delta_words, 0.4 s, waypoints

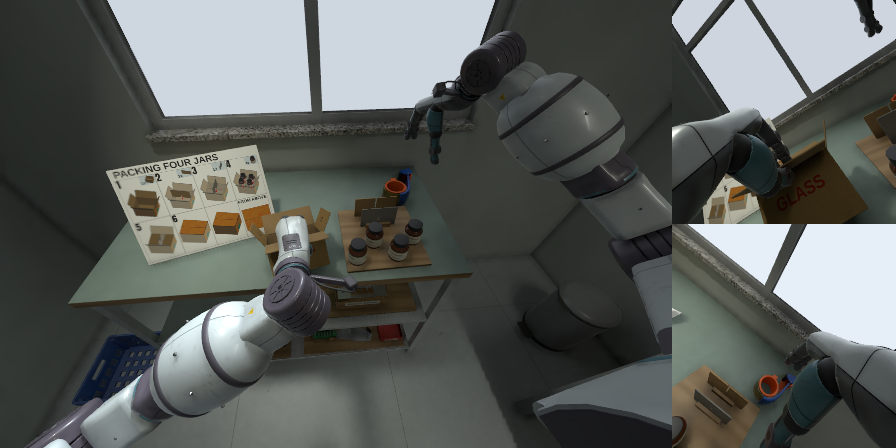R 244 337 645, 0 100 1, -25 -1 97, 119, tips 21 -14 152, 30 130 154, 6 130 154. L -103 473 403, -16 81 57, 23 59 -78, 1, tips 22 -47 152, 31 -68 154, 5 -68 154. Base. Head -14 46. Camera 1499, 0 71 70, 100 0 0

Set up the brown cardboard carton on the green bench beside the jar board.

R left 2 down 3 away 5 tipaway 0t500500500i500500500m500500500 L left 5 down 39 away 6 tipnear 2 close 1t500498499i500501499m500501499 B501500501 E500499
